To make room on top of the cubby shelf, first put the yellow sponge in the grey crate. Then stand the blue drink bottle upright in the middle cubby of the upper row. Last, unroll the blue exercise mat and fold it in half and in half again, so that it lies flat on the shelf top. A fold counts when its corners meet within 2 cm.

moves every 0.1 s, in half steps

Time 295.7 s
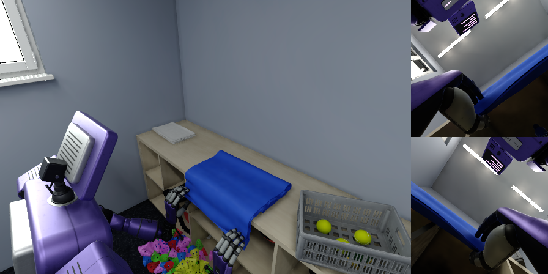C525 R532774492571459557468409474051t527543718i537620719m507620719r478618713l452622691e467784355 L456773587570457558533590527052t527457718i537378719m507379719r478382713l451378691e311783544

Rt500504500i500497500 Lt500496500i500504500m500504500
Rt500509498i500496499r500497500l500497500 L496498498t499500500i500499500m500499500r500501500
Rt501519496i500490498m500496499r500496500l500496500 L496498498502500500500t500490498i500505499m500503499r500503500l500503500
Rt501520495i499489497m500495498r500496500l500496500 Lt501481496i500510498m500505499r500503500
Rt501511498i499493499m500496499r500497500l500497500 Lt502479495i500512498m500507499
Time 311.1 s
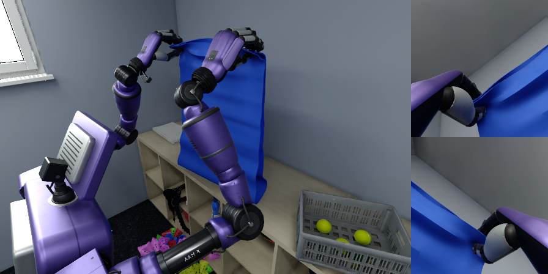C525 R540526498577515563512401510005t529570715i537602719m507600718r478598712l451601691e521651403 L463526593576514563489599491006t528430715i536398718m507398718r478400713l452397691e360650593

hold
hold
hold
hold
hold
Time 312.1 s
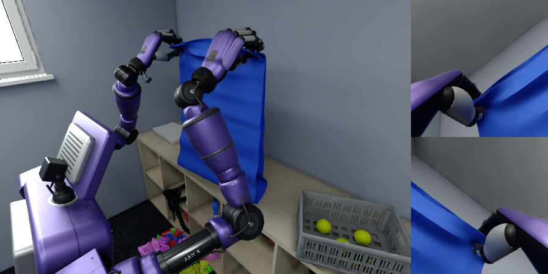C525 R540526498577515563512401510005t529570715i537602719m507600718r478598712l451601691e521651403 L463526593576514563489599491006t528430715i536398718m507398718r478400713l452397691e360650593

hold
hold
hold
hold
hold
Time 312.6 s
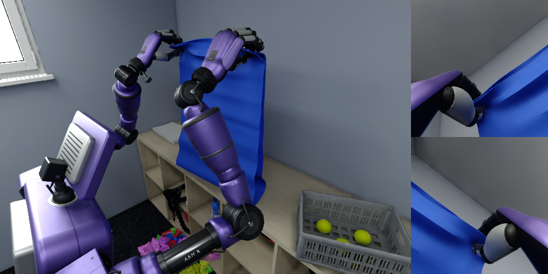C525 R540526498577515563512401510005t529570715i537602719m507600718r478598712l451601691e521651403 L463526593576514563489599491006t528430715i536398718m507398718r478400713l452397691e360650593

hold
hold
hold
hold
hold
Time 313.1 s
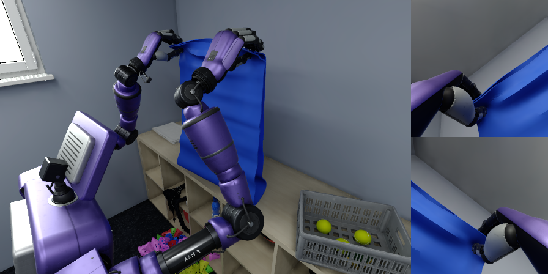C525 R540526498577515563512401510005t529570715i537602719m507600718r478598712l451601691e521651403 L463526593576514563489599491006t528430715i536398718m507398718r478400713l452397691e360650593

hold
hold
hold
hold
hold
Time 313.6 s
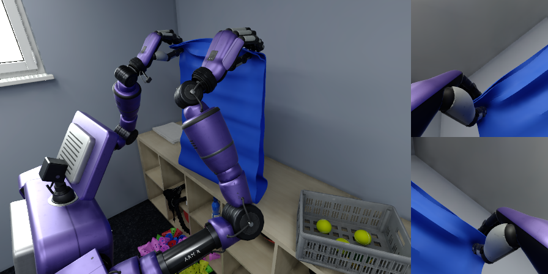C525 R540526498577515563512401510005t529570715i537602719m507600718r478598712l451601691e521651403 L463526593576514563489599491006t528430715i536398718m507398718r478400713l452397691e360650593

hold
hold
hold
hold
hold
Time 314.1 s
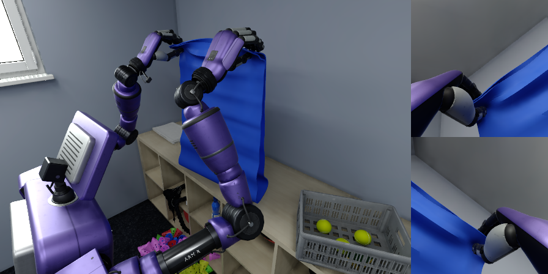C525 R540526498577515563512401510005t529570715i537602719m507600718r478598712l451601691e521651403 L463526593576514563489599491006t528430715i536398718m507398718r478400713l452397691e360651593

hold
hold
hold
hold
hold
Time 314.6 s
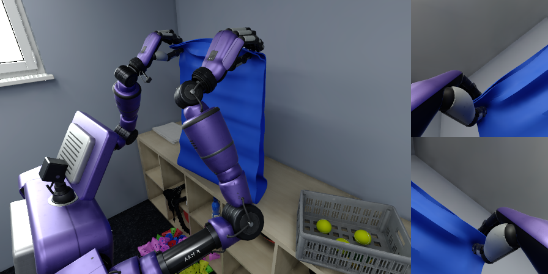C525 R540526498577515563512401510005t529570715i537602719m507600718r478598712l451601691e521651403 L463526593576514563489599491006t528430715i536398718m507398718r478400713l452397691e360650593

hold
hold
hold
hold
hold
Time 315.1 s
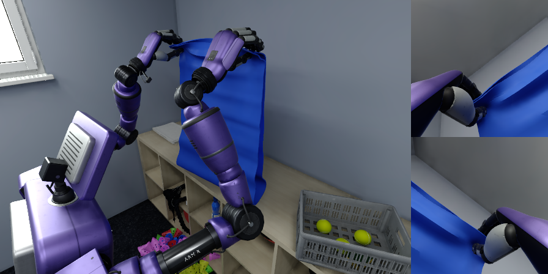C525 R540526498577515563512401510005t529570715i537602719m507600718r478598712l451601691e521651403 L463526593576514563489599491006t528430715i536398718m507398718r478400713l452397691e360650593

hold
hold
hold
hold
hold
hold
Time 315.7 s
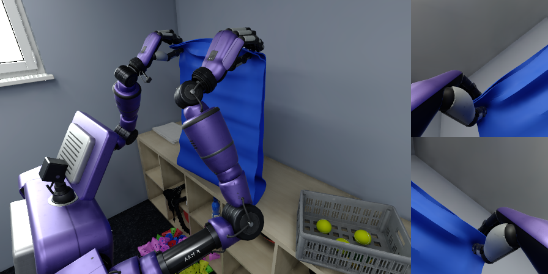C525 R540526498577515563512401510005t529570715i537602719m507600718r478598712l451601691e521651403 L463526593576514563489599491006t528430715i536398718m507398718r478400713l452397691e360650593

hold
hold
hold
R500502498 L498502500
R504510502 L504510502
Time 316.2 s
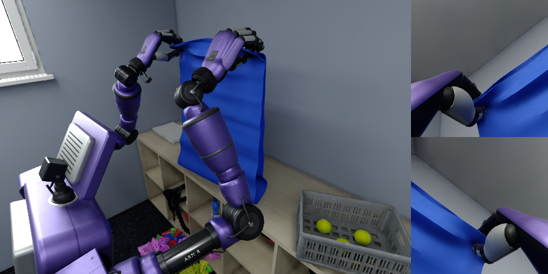C525 R540526498577515563512401510005t529570715i537602719m507600718r478598712l451601691e521651403 L463527593576514563489599491006t528430715i536398718m507398718r478400713l452397691e360651593

R511526509 L511524509500500500500
R519538515500500500500 L519538515
R523554518 L523554520500500500500
R525566518500500502500 L523566520
R521574515e511578491 L519574517500500500500e491576511
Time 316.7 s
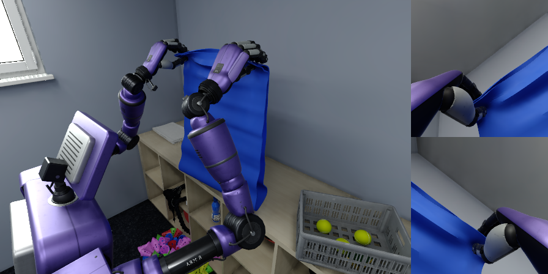C525 R546540503576516563512401510005t529570715i537602719m507600718r478598712l451601691e523664403 L468540597576514563489599491006t528430715i536398718m507398718r478401713l452397691e360663595

R515576513498500502500e509578487 L515576513498500502500e487574511
R511574511e507578486 L511576511e489572507
R515572511e503574488 L513572509
R527564520498502504500e501564492 L527564520498498504500
R540552531 L542552533
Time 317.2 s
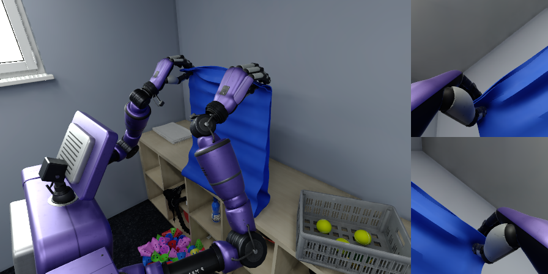C525 R551561508576517562513401511005t529570715i537602719m507600718r478598712l451601691e525681399 L474561602576515563488599490006t528430715i536398718m507398718r478401713l452397691e356680597

R553536544 L555536544498500504500
R565522553498500502500r500499500 L565524553498500504500
R574512559498500502500e493508516 L572514561e523510486
R578510561e493504518 L576510563498500500500e527506482
R580508562500498500500t500519493 L578508563e531506480
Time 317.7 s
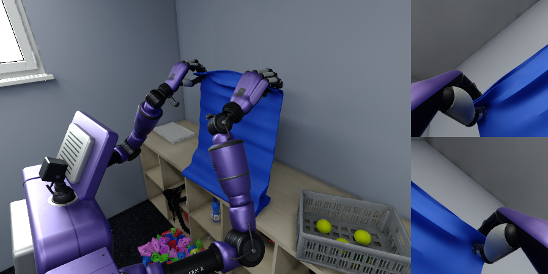C525 R570569523576521561516402514005t529570715i537602719m507600718r478597712l451601691e523683402 L493569618575520562484598487006t528430715i536398718m507399718r478401713l452397691e361682595

R580510562 L578510563500500498500
R578516559 L576516563
R576522559504500498500 L574522559502500496500
R576528557 L574530559
R574532557e479512539 L572534559e542516467
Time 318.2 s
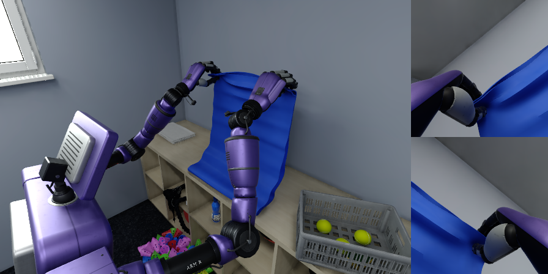C525 R593576542575525561518403516005t529570715i537602719m507600718r478597712l451601691e520680409 L516576636575523562482597486006t528430715i536398718m507399718r478401713l452397691e369679590

R572538555e477510541 L570538559e544512467
R570538555m501494498e473506546 L570540557
R572538555e466498556 L570540557i499512496
R573538553e462488564 L570538557
R571540551i498485495m500495498l500499500e455480569 L566538557
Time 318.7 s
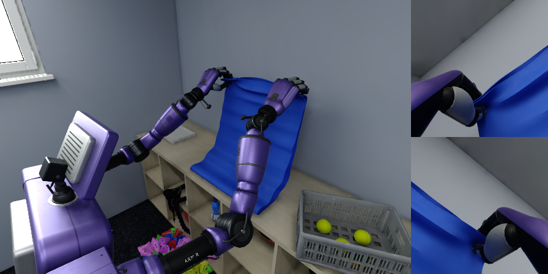C525 R614588559575524562518403516005t529570715i537602719m508599718r478597712l451601691e515677418 L537588653576522562483598487006t528430715i536398718m507399718r478401713l452397691e379677582

R565540547506502496500e449474575 L558542554
R550542533i499485495 L543542543
R535546522e456488557 L528544530500496494500
R523556512e465502544 L515554517
R514572505e469524536 L507572509
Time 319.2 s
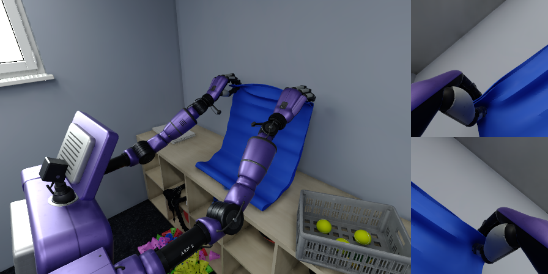C525 R629603571575522562517402514005t529569715i537602719m507599718r478597712l451600691e508674428 L551602666576520562483598488006t528430715i536398718m507399718r478401713l452397691e390676571

R504588496502504500500e478550527 L500588504496498496500
R497596490500504502500e483566517 L490596497496498498500
R489594483e485574507 L478592493496498500500
R483588479500502502500e488574499 L469584488
R480584473498502504500 L465578486498498502500
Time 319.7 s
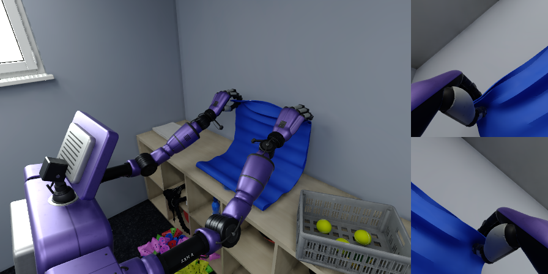C525 R630631572575523561518403515005t529569715i537601719m507599718r478597712l451600691e505694428 L553631666576522562483598486006t528430715i536398718m507399718r478401713l452397691e391697567

R472582466498500504500 L459582481498498504500
R463580461498500504500 L450576475496498504500
R451576455496500504500 L446576462496500504500
R445574452496500504500t500520493 L445572456498502504500
R443574452496498504500e500576446 L443574454498502506500e443574510
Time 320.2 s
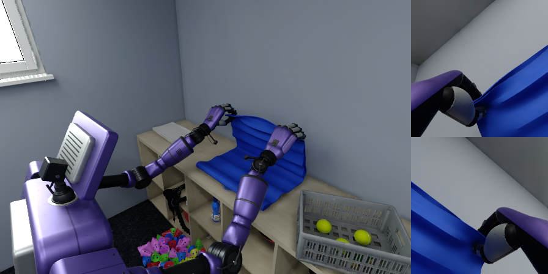C525 R618655563575527560521404517005t529569715i537601719m507599718r478597712l451600691e506721414 L542655657574526562480597483006t528430715i536398718m507399718r478401713l452397691e377724570

R445578454496498506500m500494498e498570444 L443576456496502506500e441568510
R445578454494498506500r500499500e492566447 L443578456496502506500e442566504
R445576456i499485495e487564449 L443576456496502506500
R445574456494500504500l500499500 L445574456498500506500
R451570461494500506500t501521493 L451568459497502508500
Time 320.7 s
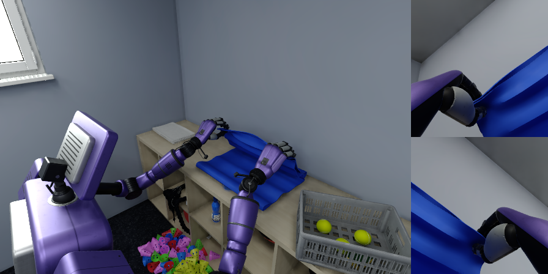C525 R605675551574531560524405519004t529569715i537601719m507599718r478596712l451600691e503742396 L527675646574529561478596481006t528430715i536398718m507399718r478401713l452397691e358745569

R458558467496500506500 L458558465
R470542476e477536486 L468540476496500504500
R479526483496500504500i499484495m500494498r500499500e482522497 L481526483
R489514489t500521492e494506502 L489510489498500504500
Rt500522492l500499500e500496506
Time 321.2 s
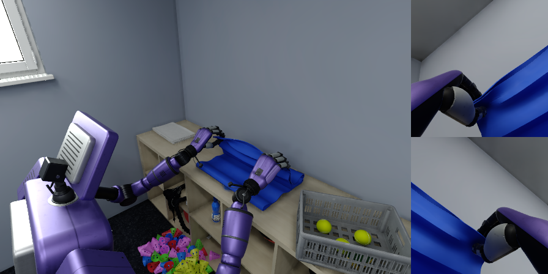C525 R596688544573534560527406522004t529569716i538600720m507599719r478595712l451599691e498752390 L519689639573532560475595479006t528430715i536399718m507399718r478401713l452397691e350754567

R498498498m501493498r500499500 L496496498
hold
Rm501493497
Rt500523492i498484495l500499500
hold
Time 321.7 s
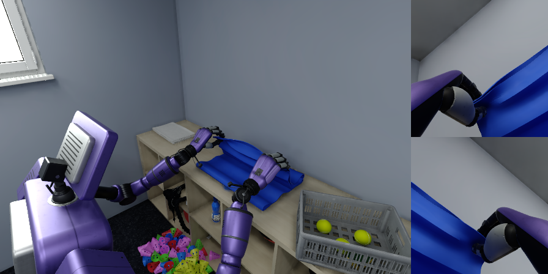C525 R596689544573535559527406522004t529569716i537600720m508597719r478594712l451598691e499752390 L519689638573534560474594479006t528430715i536399718m507399718r478401713l452397691e349753568

hold
Rt501524491i499483494m500493497r500499500
R498498498 L496498498
R492506493 L492506493
R485518487 L485518489
R475538478 L473536480e483532479
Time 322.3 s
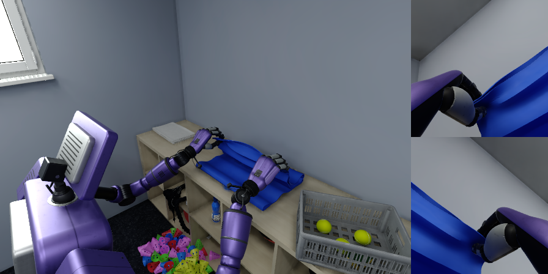C525 R594692543572536559527407523004t529568716i537600720m507597719r478593712l451597691e497754388 L517692637573534560474594478006t528430715i536399718m507399718r478401713l452397691e348755567

R466552472 L464552473
R460566467e454554475 L458564469
R458568465e450554473 L456568467
R458566465e450552475 L456566465
R458564467e449548477 L456562467
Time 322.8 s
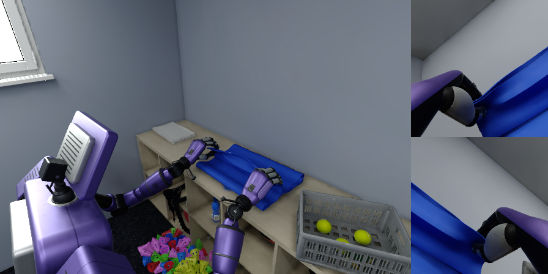C525 R584709534572535560527406522004t529569716i537600720m507597719r478593712l451597691e486768378 L506709629573533560474594479005t528430715i536399718m507399718r478401713l452397691e335770557

R462552471e457538479 L462550469
R466536474e467528484 L464536471
R468522476e477518484 L468522474
R470516476e483514485 L470514476
R471510478e487510487 L472510476
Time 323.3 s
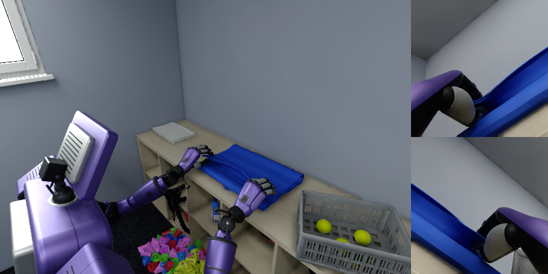C525 R574719527573534560527406522004t529568716i537600720m507597719r478593712l451597691e477777370 L497718621573533560475594479005t528430715i536399718m507399718r478401713l452397691e325778549

R475508480 L473508478
R481504485 L479504485
R489502489 L487502489
R494500494
L496496498
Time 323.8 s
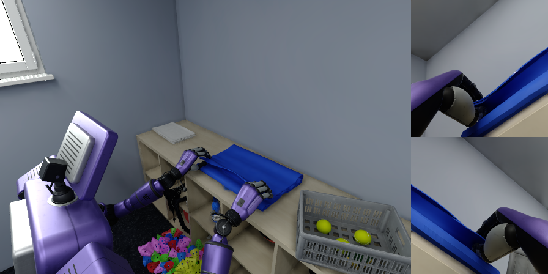C525 R570721523573535559527406522004t529568716i537600720m507597719r478593712l451597691e474779366 L492720617573533560474594479005t528430715i536399718m507399718r478401713l452397691e321780547

R498496498
hold
hold
R494498496 L494498498
R491500491 L488500497
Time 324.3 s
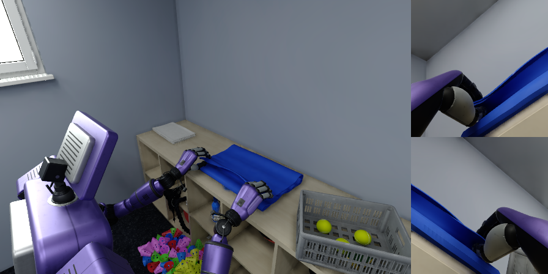C525 R570721523573535559527406522004t529568716i537600720m507597719r478593712l451597691e474779366 L492720617573534560474594479005t528430715i536399718m507399718r478401713l452397691e321780547

R487502489 L484502497
R485500487 L482502497
R487502487 L482502497
R491502489 L486500499
hold
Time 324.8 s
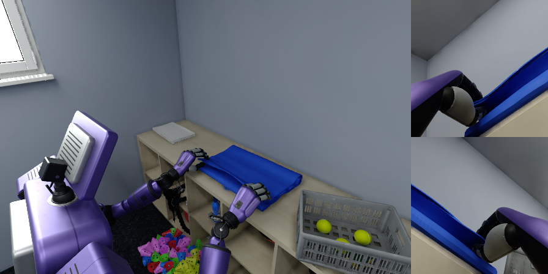C525 R567722521572535559527406522004t529568716i537600720m507597719r478593712l451597691e472781363 L489721616573533560474594479005t528430715i536399718m507399718r478401713l452397691e317781546

R498496496 L494498502
hold
hold
hold
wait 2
R502492498t500522492i499484494m500494497 L496492502t501483494i500510497
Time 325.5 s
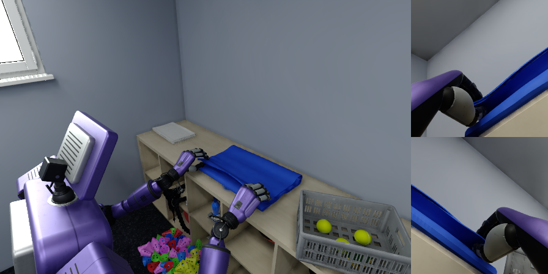C525 R566722521572535559527406522004t529568716i537600720m507597719r478593712l451597691e472781363 L489722616573534560474594479005t528430715i536399718m507399718r478401713l452397691e317782546

R502488498t499512496i499491497m500498499r500504500l500504500 L498488502t500486496i500509498m501503500
R502484498t498496500i499501499m500506500r500511500l500511500 L498484502t500492498i500506499m501501500r500499500l500499500
R502482498t498493501i499502499l500509500 L498482502t498504500i500499500m500496500r500494500l500494500e511488517
R500482498t497485501i500509499m500511500r500512500l500512500 L496480502t498513502i500493501m500492501r500490500l500490500
R496484496t498490501i500506500m500504500r500504500l500504500e514492507 L494482500t498511502i500495501m500495501r500494500l500494500
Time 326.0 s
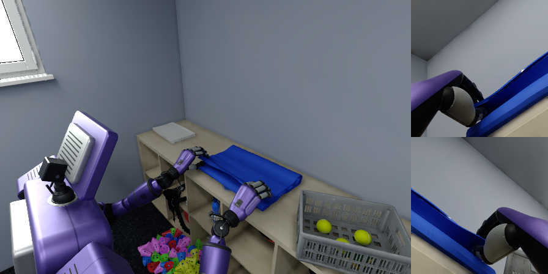C525 R567719521573535559527406522017t527560717i536603719m507605719r478605712l452608691e474780364 L489718617573533560474594479014t527436716i537397719m507395718r478395713l452391691e317780549

R490486493t498488500i500508500m500506500r500506500l500507500e510496503 L490488493t498514502i500492501m500494501r500494500l500494500
R487490491t499492500i500503500e502498500 L487492489t499510500i500496500
R481492487t500496500e496502498 L481492485t500508500
R477492482i500501500m500502500r500502500l500502500e492504493 L477492480t500505500i500499500m500498500r500498500l500498500
R473496478t501503500e493506489 L475494480t501501500i500499500m500499500
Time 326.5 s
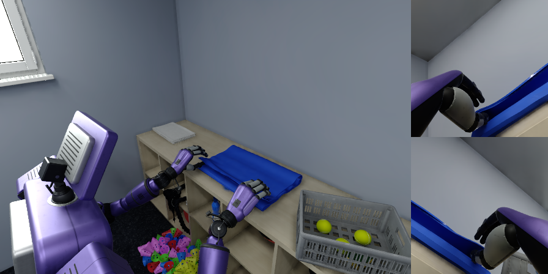C525 R563717518573535559527406522036t526549718i537610719m507611719r478611712l452615691e474780361 L485717614573534560474594478037t526452718i537389719m507389719r478389713l452385691e314780550

R473494478i500502500r500502500e493506489 L473492480t501498500m500499500r500498500l500498500
R470494476e491506487 L470494476t501496500i500499500l500499500
R466494474t500498500i500504500m500504500r500504500l500503500e489508485 L466494472t500499500i500496500m500496500r500496500l500496500
R460492467500500498500e483512481 L460492467502500498500t500501500r500497500l500497500
R452488463502500496500t500496500i500504500m500505500r500505500l500505500e476514476 L453490461t500503500i500496500m500496500r500497500l500497500
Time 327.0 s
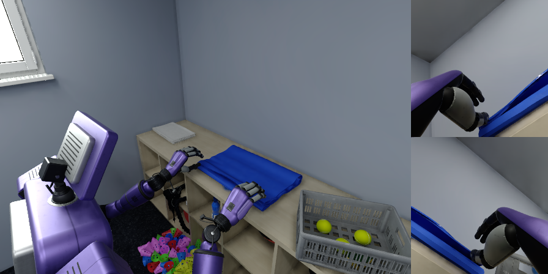C525 R555716511573534559527406522039t526549718i537615719m507615719r478615712l452618691e470783354 L476715607573533560475594479039t526450718i537386719m507385719r478384713l452381691e306782547

R441486454505500492500t500496500i500503500l500504500e460520471 L443486454506500494500t500504500i500496500m500497500r500497500l500497500
R433484447507500490500t500496500i500504500m500504500r500504500l500505500e444526468 L435484447509500491500m500497500r500497500l500497500
R430486445509502491500t500495500i500505500m500505500r500504500l500505500e436530466 L430486443509500489500t500505500i500495500m500495500r500495500l500494500
R430484445509502489500r500504500e434526467 L430484441509498489500t500503500i500497500m500497500r500497500l500497500
R433484449507500490500t501494500i500506500m500506500r500506500l500505500e440522470 L435484447507498490500t500507500i500494500m500494500r500493500l500494500
